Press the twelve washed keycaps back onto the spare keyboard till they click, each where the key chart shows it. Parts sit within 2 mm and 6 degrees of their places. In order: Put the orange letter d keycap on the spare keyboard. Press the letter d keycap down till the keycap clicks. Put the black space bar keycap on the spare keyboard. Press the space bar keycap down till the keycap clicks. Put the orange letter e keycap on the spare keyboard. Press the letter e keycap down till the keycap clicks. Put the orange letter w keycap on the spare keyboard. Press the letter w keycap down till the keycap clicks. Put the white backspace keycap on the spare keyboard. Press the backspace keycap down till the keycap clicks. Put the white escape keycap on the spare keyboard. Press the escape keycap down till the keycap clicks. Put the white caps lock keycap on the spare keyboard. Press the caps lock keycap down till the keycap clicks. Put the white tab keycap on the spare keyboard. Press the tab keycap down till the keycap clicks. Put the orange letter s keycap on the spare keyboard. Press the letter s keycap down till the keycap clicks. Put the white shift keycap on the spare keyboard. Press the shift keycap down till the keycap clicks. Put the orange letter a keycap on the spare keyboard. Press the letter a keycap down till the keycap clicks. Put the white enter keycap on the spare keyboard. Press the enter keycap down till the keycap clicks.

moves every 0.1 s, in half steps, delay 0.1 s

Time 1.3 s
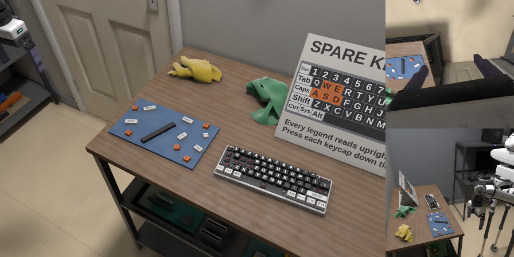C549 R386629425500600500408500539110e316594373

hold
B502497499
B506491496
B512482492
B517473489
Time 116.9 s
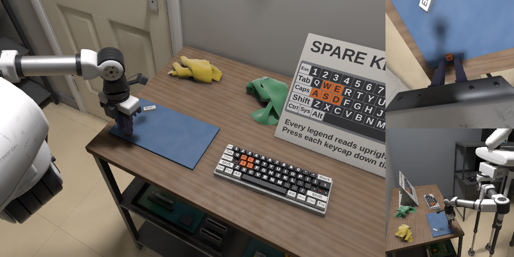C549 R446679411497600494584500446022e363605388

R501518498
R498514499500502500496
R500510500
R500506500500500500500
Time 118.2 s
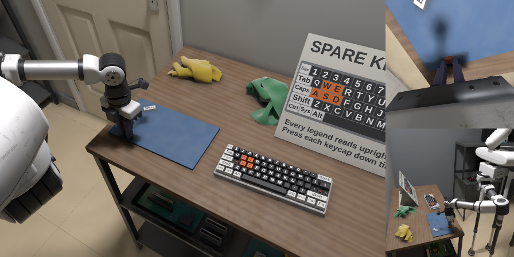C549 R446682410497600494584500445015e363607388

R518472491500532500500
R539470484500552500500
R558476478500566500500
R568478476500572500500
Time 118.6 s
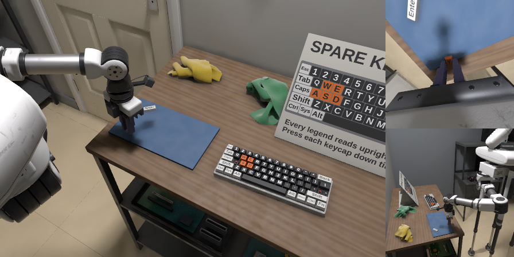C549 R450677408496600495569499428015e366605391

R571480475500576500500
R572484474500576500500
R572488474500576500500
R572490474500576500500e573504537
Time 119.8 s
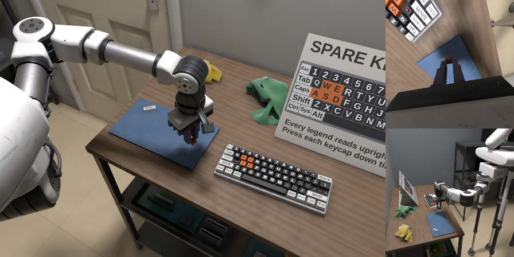C549 R497670392496600505419500441015e413602413

R575504471498576499500
R574508473498576499500
R573510474500574500500
R566516475501570498500
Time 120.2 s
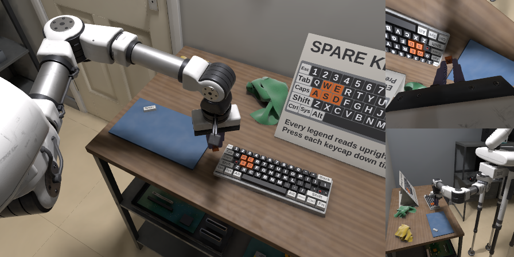C549 R513671385499600506400499493015e429603414

R556520477501562498500
R537522485500546500500
R520520492500530500500e519522498
R508516497500516500500e504518500
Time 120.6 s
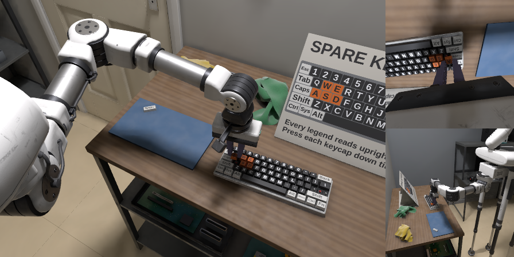C549 R525675381502600506407499537015e441606413

R501510498e502506501
R498506499
R500500500
hold
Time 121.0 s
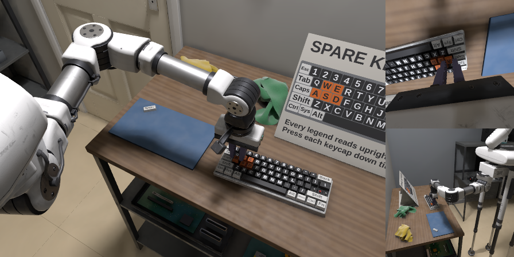C549 R526677381502600506410499544015e442608413

hold
hold
hold
R502504501
R502510501
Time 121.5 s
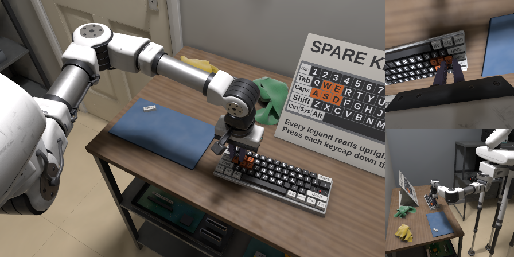C549 R526677381502600506410499544015e442608413

R502508501
hold
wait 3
R500502500
R500502500500500500505
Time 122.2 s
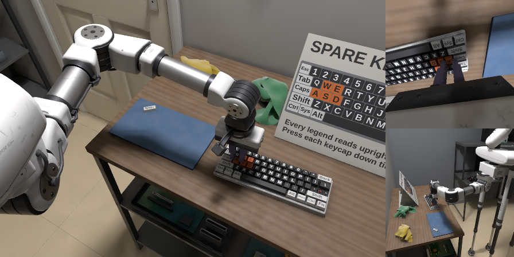C549 R526679381502600506410499544015e442609413

hold
hold
hold
hold
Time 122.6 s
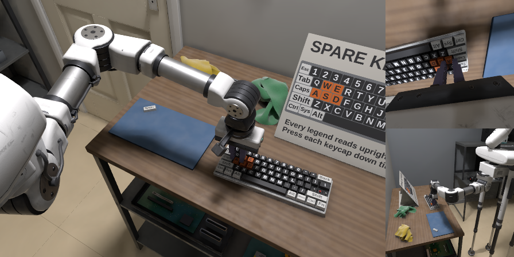C549 R526679381502600506410499544019e442609413

hold
R499500497498500499500
R497496492492500503500
R493492487488500505500
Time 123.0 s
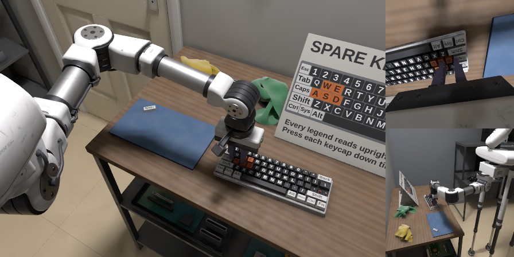C549 R526679380502600505410500544020e442609413

R496494491491500504500
hold
R500500500
hold
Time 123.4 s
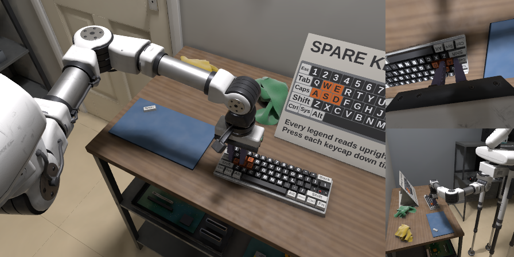C549 R525678379500600500410500544020e442610413

hold
R500500500500500500480
hold
hold
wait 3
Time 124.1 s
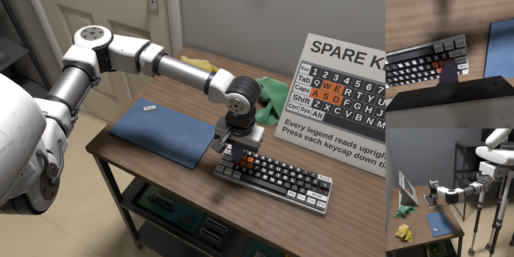C549 R525678379500600500410500544000e442610413

R500502500
R498506499
R498510499
R500512500
R502512501
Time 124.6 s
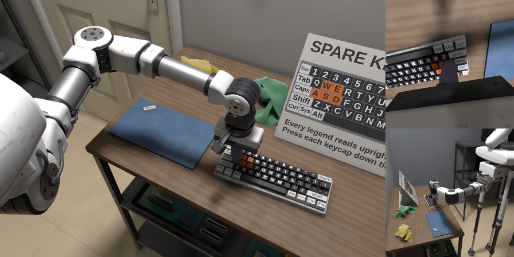C549 R525679379500600500410500544000e442610413

R500516500
R500516500
hold
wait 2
R500500500
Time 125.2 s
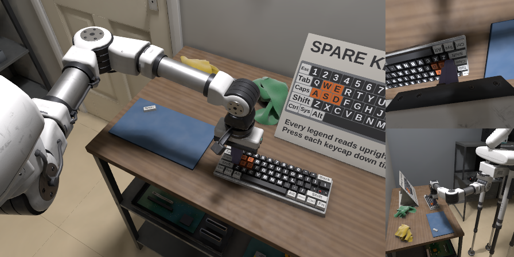C549 R525679379500600500410500544000e442611413

R498484504499500502540
R487468513500494500540
R469460529503488499540
R443466554503482499540
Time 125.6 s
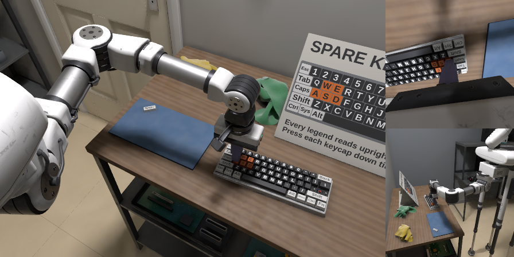C549 R524676380499600500409500543000e440609414

R422476575501478498538
R410482584503474499500
R405484586502474501500e386492491
R405490586502474501500
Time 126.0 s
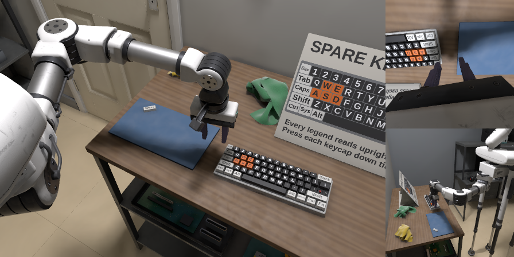C549 R509670394500600502404500528045e420604414

R404498588503474499500
R403502590504474500500
R403508590504474502500
R405512591504474502500
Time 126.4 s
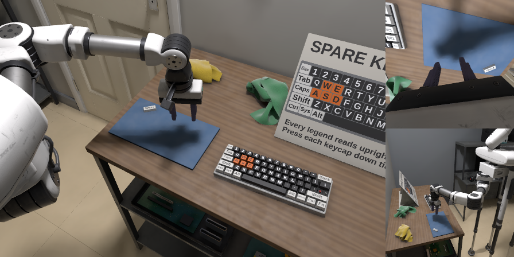C549 R488669413500600504400500509045e397603409

R407518590502474501500
R415524583502476501500
R429528569504478502500e457518478
R451530547504484500500
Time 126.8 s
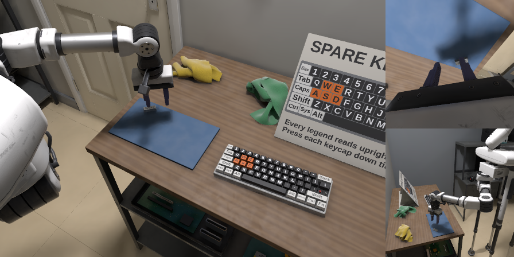C549 R468673431499600505401500490045e382604402

R471532526502488501500
R487524512
R498512504
hold
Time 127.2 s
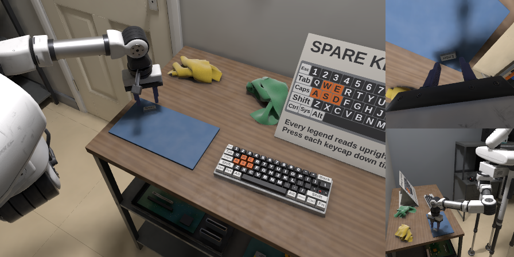C549 R460679438498600506402499481045e378608400

hold
hold
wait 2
R501510498
R504518497
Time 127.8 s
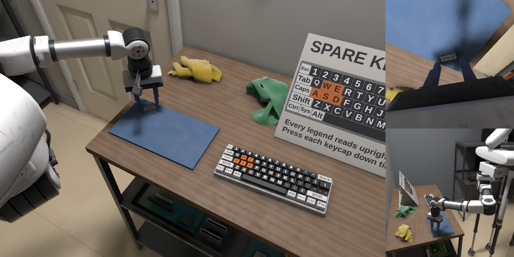C549 R461679438498600506402499481045e378608400

R503518499
R502514501501500498497
R500510500501500498507
R500506500500500500500
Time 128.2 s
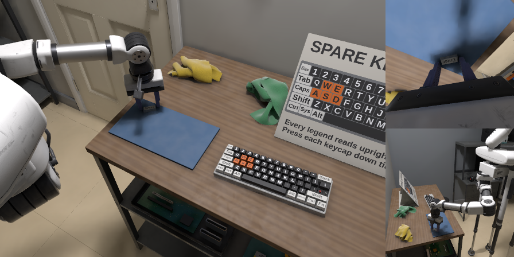C549 R461683438499600506402500481045e379610401

R500502500
R500500500500500500514
R500500500500500500495
hold
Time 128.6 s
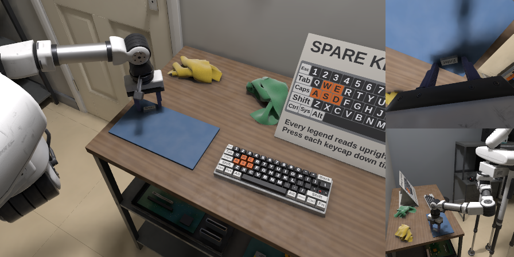C549 R461683438499600506402500481057e379610401

hold
hold
hold
hold
